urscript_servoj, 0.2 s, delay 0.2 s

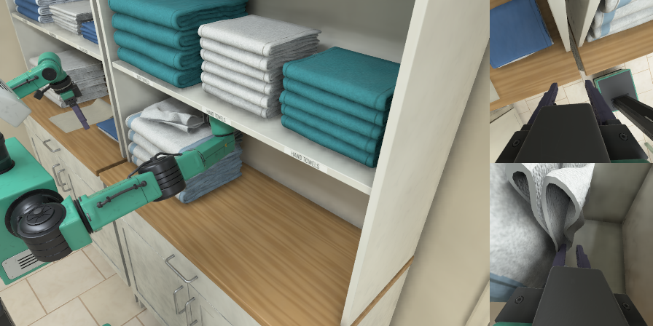R joints 98 11 -121 39 14 35 5, 707 72 242, 49 82 -30, 16 26 95, 19. L joints 102 97 -76 117 99 -98 7, 397 412 184, 24 -7 -97, -26 -97 1, 55. Torso joints 680. Camera -37 -865 810, 58 60 -55, 72 -69 0
servoj([1.7065, 0.1836, -2.1064, 0.6737, 0.2390, 0.6149, 0.0873]) # right
rq_move(193) # right
servoj([1.7727, 1.6872, -1.3298, 2.0446, 1.7328, -1.7146, 0.1213]) # left
rq_move(80) # left
set_torso([0.680])

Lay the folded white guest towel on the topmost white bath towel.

servoj([1.6900, 0.1158, -2.1243, 0.5785, 0.2620, 0.6399, 0.0971]) # right
rq_move(192) # right
servoj([1.7722, 1.6863, -1.3301, 2.0423, 1.7330, -1.7147, 0.1200]) # left
